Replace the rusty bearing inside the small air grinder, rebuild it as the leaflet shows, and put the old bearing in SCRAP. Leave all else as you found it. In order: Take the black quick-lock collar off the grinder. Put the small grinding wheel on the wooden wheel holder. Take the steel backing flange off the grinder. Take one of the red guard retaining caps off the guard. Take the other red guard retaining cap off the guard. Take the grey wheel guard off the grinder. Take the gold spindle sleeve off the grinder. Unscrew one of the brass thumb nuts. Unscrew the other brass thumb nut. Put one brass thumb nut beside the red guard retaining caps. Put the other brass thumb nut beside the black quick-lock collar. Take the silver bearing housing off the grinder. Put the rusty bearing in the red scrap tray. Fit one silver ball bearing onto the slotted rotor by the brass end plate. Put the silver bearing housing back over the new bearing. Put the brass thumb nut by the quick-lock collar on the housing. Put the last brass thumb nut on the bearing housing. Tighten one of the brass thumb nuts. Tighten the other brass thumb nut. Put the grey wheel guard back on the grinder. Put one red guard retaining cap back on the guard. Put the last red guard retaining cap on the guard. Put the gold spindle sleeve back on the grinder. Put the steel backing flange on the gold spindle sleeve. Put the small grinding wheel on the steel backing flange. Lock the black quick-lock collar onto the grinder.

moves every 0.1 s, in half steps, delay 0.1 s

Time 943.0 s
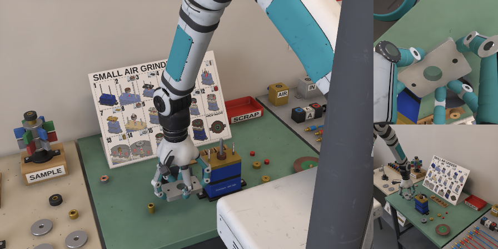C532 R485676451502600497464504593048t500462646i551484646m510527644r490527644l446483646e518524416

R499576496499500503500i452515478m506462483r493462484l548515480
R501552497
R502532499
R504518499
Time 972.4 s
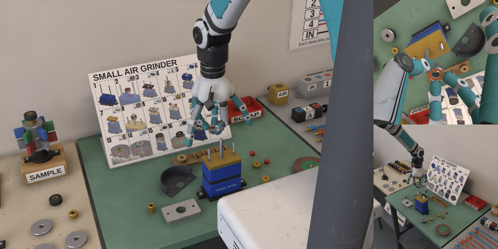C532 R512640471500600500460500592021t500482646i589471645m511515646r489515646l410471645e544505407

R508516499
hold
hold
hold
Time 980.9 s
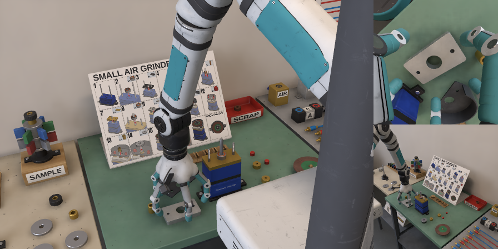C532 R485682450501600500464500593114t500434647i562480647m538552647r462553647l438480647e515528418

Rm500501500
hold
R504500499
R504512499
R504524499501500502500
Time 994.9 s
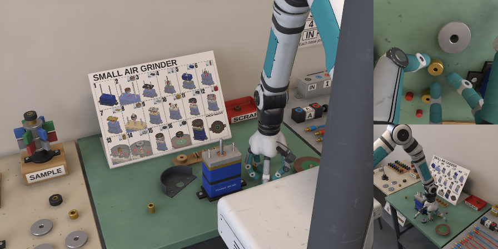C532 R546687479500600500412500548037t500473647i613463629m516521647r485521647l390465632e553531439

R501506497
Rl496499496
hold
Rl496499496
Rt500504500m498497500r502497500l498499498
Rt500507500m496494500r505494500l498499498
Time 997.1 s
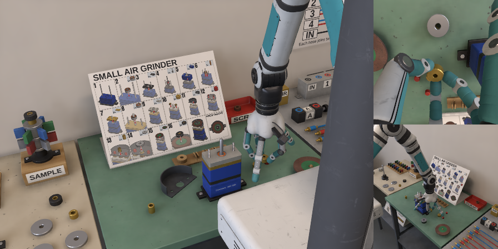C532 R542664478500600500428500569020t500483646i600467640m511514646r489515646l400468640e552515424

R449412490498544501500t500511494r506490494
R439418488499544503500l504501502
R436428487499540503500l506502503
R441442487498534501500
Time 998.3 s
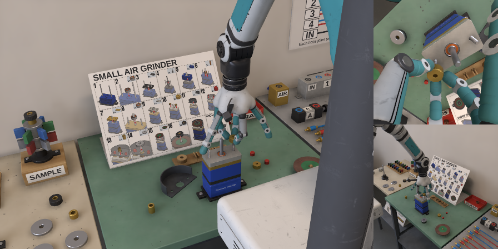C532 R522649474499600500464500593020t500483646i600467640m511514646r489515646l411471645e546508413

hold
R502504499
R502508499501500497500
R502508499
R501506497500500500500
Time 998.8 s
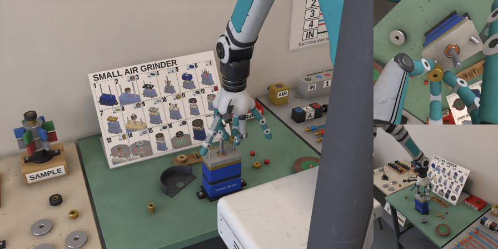C532 R522650474500600500464500593020t500483646i600467640m511514646r489515646l411471645e545508414

R503504497
hold
hold
hold
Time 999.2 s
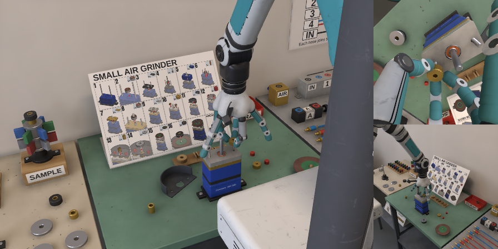C532 R522651474500600500464500593020t500483646i600467640m511514646r489515646l411471645e545509415

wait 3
R504500499
Rr507489493
hold
hold
R503508497
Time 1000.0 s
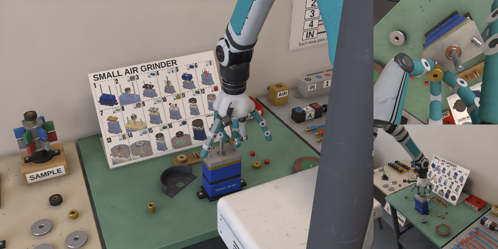C532 R522651474500600500464500593020t500483646i600467640m511514646r489515646l411471645e545509415

R503518497
R503520497
R503514497
R503506497
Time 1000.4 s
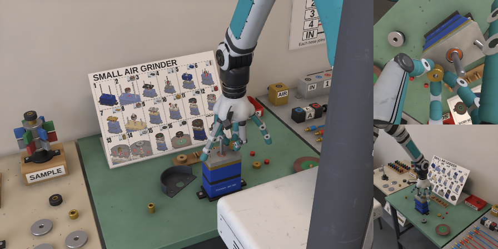C532 R522655474500600500464500593020t500483646i600467640m511514646r489515646l411471645e544511417

hold
hold
R503500497t500508496m495494497r505491495
Rt500503499m498498499r502497499
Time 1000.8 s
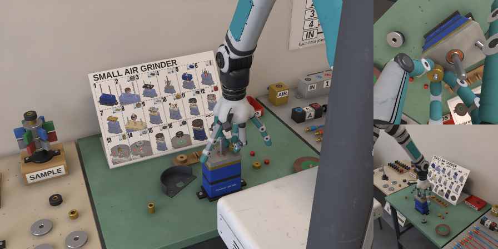C532 R522655474500600500464500593020t500483646i600467640m511514646r489515646l411471645e544511417

Rt500499500m500500499r500501500
Rm500500499
Rt500499499m500500499r500500499
Rt500499500m501500500r499500500
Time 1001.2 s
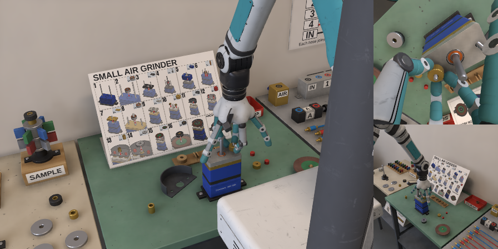C532 R522655474500600500464500593024t500481646i600467640m512517646r488518647l411471645e544511417

R502498499t500497500m502501499r498501499
Rt500493501i504499497m504505500r496505500l492497496
Ri507498495m504506500r495505500l487496492
Rm503505500r497504500l484495489
Rt500498500i506498495m501502500r499501500l486495490
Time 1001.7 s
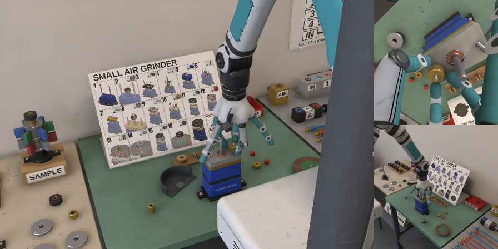C532 R522655474500600500464500593037t500475646i605466636m516521646r484522647l400468639e544511417

Rl488496491
R502496499t500499500
R502490499i504499497l496499497
R504478499i504499497
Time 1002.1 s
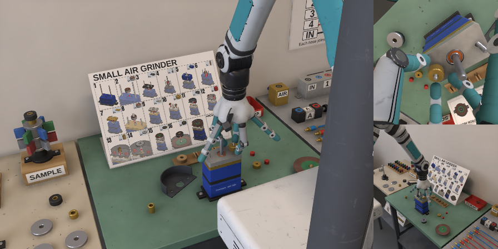C532 R522655474500600500464500593038t500473646i608465634m516522646r484522646l389464631e544510417

R504460499i504499496
R504446499i503499497
R509452505500494500500i503499497
R517472515500482500500
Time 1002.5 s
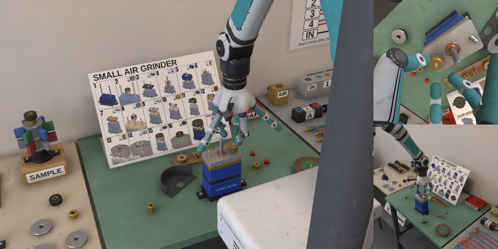C532 R522646474500600500463500593038t500473646i610465632m516522646r484522646l388464630e547506411

R532508532500460500500
R545542547500440500500
R552566555500426500500i503499497
R552576555500422500500
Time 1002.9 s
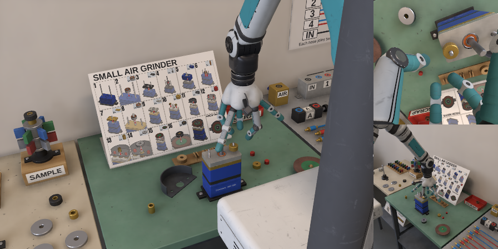C532 R531653484500600500429500571038t500473646i611464631m516522646r484522646l388464629e549512420

R551582551502444499500
R546584546502472499500
R539588538502490499500i502499498
R529586529
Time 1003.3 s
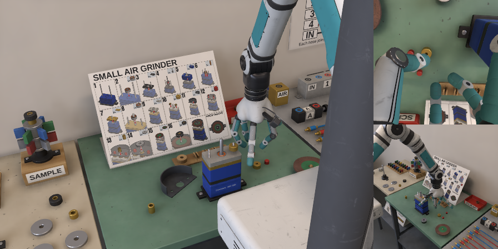C532 R540671494500600499413500549038t500473646i612464630m516522646r484522646l388464629e551526435

R517570515
R508546503i500500499
R502522499
hold
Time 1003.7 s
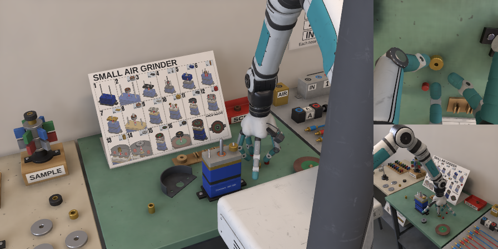C532 R542682496500600500413500549038t500473646i611464631m516522646r484522646l388464629e552534441

Ri503499497
Ri504499496
Ri504499496
Ri504499496
hold
R499498498i504498496
hold
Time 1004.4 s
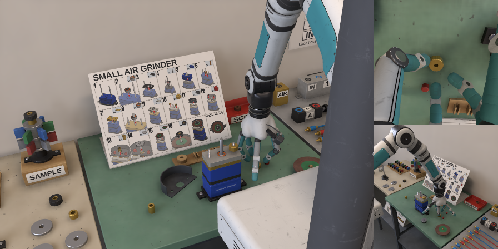C532 R542682496500600500413500549038t500473646i611464631m516522646r484522646l388464629e551534441

hold
R502498499i502500498
Ri501500499
R502506499501498502500
R503520497
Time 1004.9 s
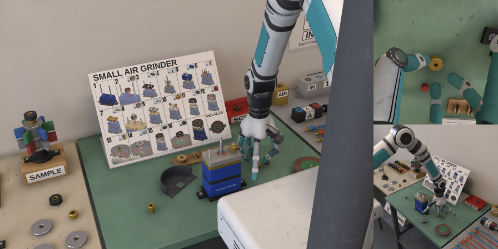C532 R542683496500600500413500549038t500473646i612464630m516522646r484522646l388464629e551535441

R503526497i502499498
R501524497
R501516497
Ri500500499
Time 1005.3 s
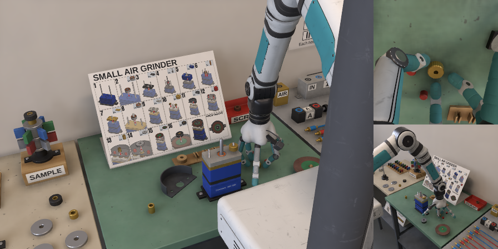C532 R542688496499600500412499548038t500473646i613463629m516522646r484522646l388464629e551538443

hold
hold
Rt500503500m498498500r502497500
Rt500507500m496495500r504495500
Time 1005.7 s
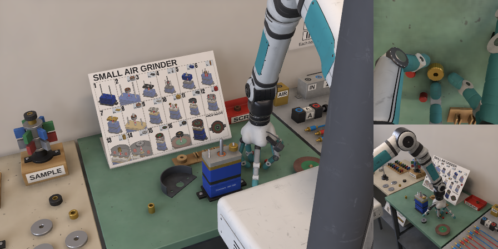C532 R542688496499600500412499548037t500474646i609465633m516522646r484521647l388464629e551538443

Rt500510500m495493500r506492500
Rt500505500m494492500r503496500
Rt500505500m497496500r503496500
Rt500501500m500500499r501499500
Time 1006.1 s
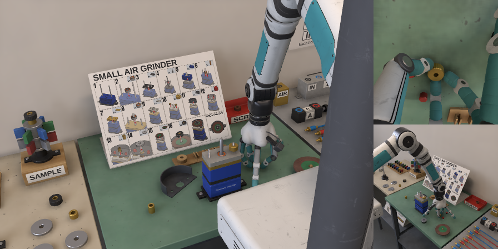C532 R542688496499600500412499548022t500481647i609465633m511516647r488516647l388464629e551538443

Rt500506497i503499497m498497497r503495497l502500501
Rt500511494i500500499m495493496r506492495l506502505
Rt500511493i497501503m494492495r506491494l506502505
Rt500509496i495502504m496494497r505493496l506502505
Rt500508496i496501503l506502505
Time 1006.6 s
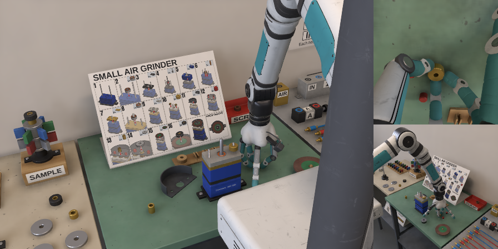C532 R542688496499600500412499548020t500483646i605466636m511515646r489515646l393465634e551538443

Ri496501503l506502505
R502488499i495501503l506502504
R502470499l506502504
R499444498i498501502l507502504
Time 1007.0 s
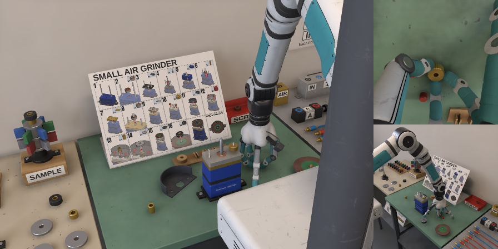C532 R542687496499600500412499548020t500483646i600467640m511515646r489515646l400467639e552536442

R496418495i496502502l507502504
R492400490l507502504
R483392483t500509495i497501502m495494496l506502503
R471394475498502501500t500510494i496501502m495493495r506492495l505502502
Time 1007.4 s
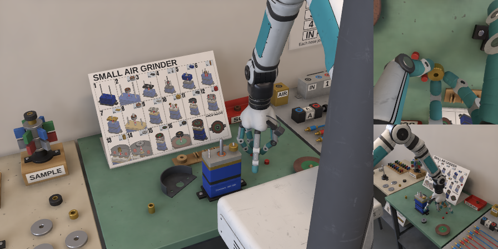C532 R541669495499600501412499548020t500483646i595469642m511515646r489515646l407470643e552523432

R458402465498504501500t500512494i496501502m494492495r506491495
R443414456500516500500t500512493i498501501r507491494
R434424449500538500500i498501501
R425438442498554501500i498501501
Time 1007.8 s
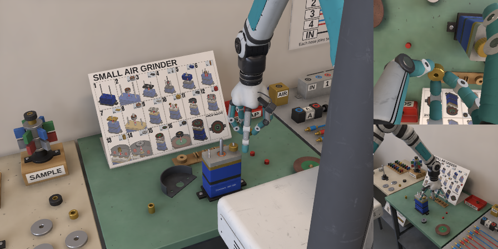C532 R530649487499600501417499556020t500483646i592470644m511515646r489515646l411471645e549510418

R419454438498562501500
R418470436498560501500
R423484438499554503500
R439504449499542503500
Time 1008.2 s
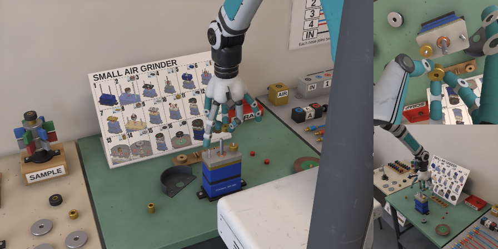C532 R513640474500600501449499586020t500483646i590471645m511515646r490515646l411471645e543505408

R461524468498526501500
R481536486500512500500
R496536495501504502500t500509495i498500500m494493496r505492495
R503526497t500507496m495494497r504493496
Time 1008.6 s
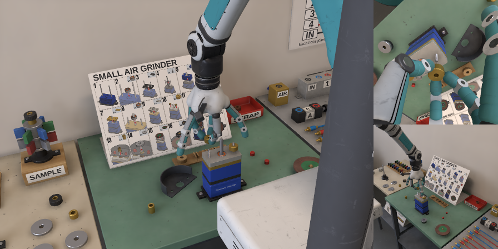C532 R505647468500600501464499593020t500483646i590471645m511515646r489515646l411471645e539507409

R504510499
Rt500508496m496494497r505494496
hold
hold
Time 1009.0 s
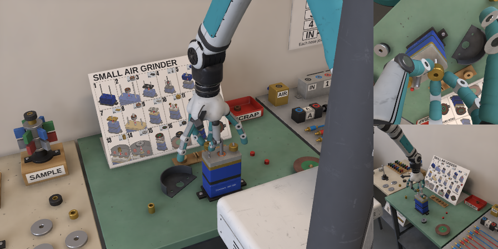C532 R505649468499600501464499593020t500483646i588471645m511515646r489515646l411471645e539508410

hold
hold
R504498500
hold
R504498499
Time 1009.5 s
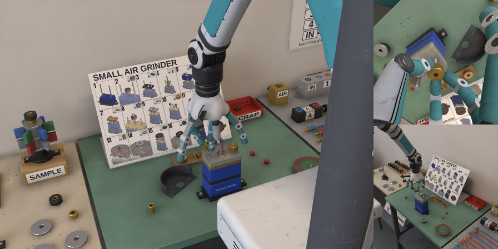C532 R505649468499600501464499593020t500482646i588471645m511515646r489515646l411471645e539508410

hold
hold
R504502499
R504506499499502498500
R504508499
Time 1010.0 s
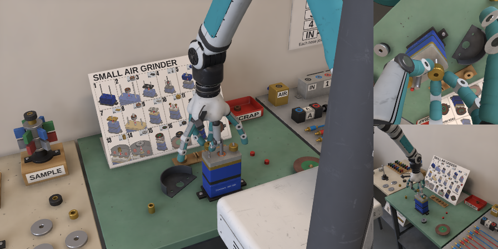C532 R505649468500600501465499593020t500482646i588471645m511515646r489515646l411471645e538508411

R502508499
hold
hold
R504498499
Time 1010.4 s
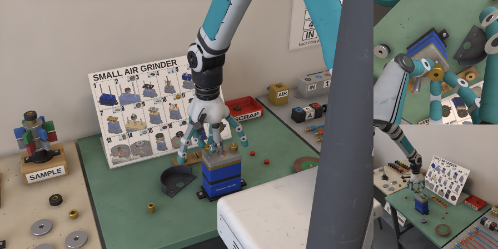C532 R505651468500600501465500594020t500482646i588471645m511515646r489515646l411471645e538509412

hold
R504500499
R504510499
R504520499
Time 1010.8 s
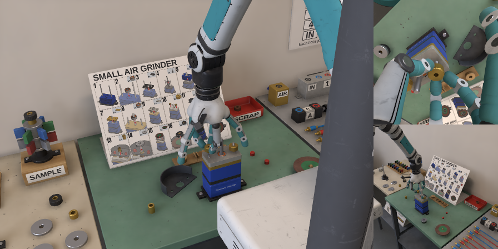C532 R505652468500600501465500594020t500483646i588471645m511515646r490515646l411471645e538509412

R502520499
R502514499t500509495i501500500m494493495r504493496
Rt500508496m494494496r503494497
R504500499
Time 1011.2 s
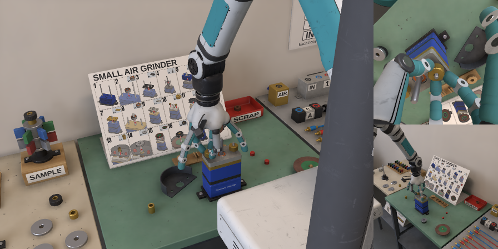C532 R505655468500600500465500594020t500483646i589471645m511515646r489515646l411471645e536511414

Rr504494497
R504498499
Rt500507497m496495497r503495497
R504500499t500502499m499498499r501498499
Rt500499500m500501500r499500500
R504502499r499501500
Rt500499500m500501500
Rt500499500m501500500r499501500
